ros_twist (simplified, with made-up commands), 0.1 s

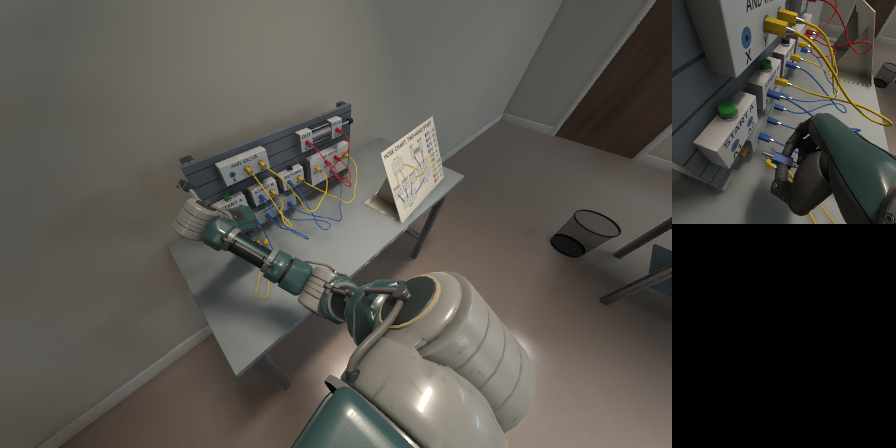R 630 -233 925, 47 2 -88, -13 -99 -9, 2, tips 18 34 106, 18 57 107, 7 45 63, -10 43 56, -22 41 51. Base. Head -51 48. Camera 104 -64 1450, 42 -52 -74, -78 -63 0

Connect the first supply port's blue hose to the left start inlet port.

twist: {linear: {x: 0.064, y: -0.010, z: -0.017}, angular: {x: -0.05, y: 0.00, z: -0.04}}
gripper: {position: 0.000}
thumb: {thumb_x: 0.000, thumb_y: 0.000, thumb_z: 0.000}
index: {index_x: 0.000, index_y: 0.000, index_z: 0.000}
middle: {middle_x: 0.000, middle_y: 0.000, middle_z: 0.000}
ring: {ring_x: 0.000, ring_y: 0.000, ring_z: 0.000}
little: {little_x: 0.000, little_y: 0.000, little_z: 0.000}
cmd_vel: {linear: {x: 0.000, y: 0.000}, angular: {z: 0.00}}
head: {pan: 0.00, tilt: 0.00}
